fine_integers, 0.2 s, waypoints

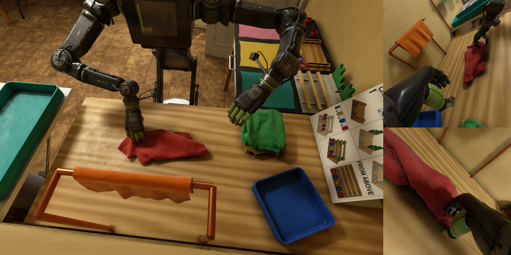R 455 -49 17, 1 1 -100, 98 20 1, 30, tips 15 25 124, 21 70 125, 4 70 125, -13 68 121, -28 70 109. L 452 358 232, 9 -10 -99, -66 74 -13, 35, tips 15 -22 124, 21 -72 125, 4 -72 125, -13 -72 122, -28 -75 109. Base. Camera 872 235 812, -51 -6 -86, -12 99 0
45459,-4878,1686,19816,24363,136,3024,1527,2502,12368,2087,7010,12492,409,7041,12480,-1252,6840,12144,-2783,7032,10938,45199,35771,23213,-10901,28844,-1931,3479,1472,-2206,12437,2101,-7205,12526,361,-7166,12537,-1259,-7204,12200,-2800,-7479,10946,0,0,0

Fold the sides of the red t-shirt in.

45321,-4928,1327,19852,24382,48,1486,1632,3636,12114,2086,6510,12393,408,6796,12386,-1251,6623,12141,-2776,6834,10936,45213,35758,23220,-10901,28844,-1923,3484,1484,-2191,12439,2098,-7210,12524,368,-7088,12531,-1256,-7209,12197,-2795,-7497,10946,-5,6,0
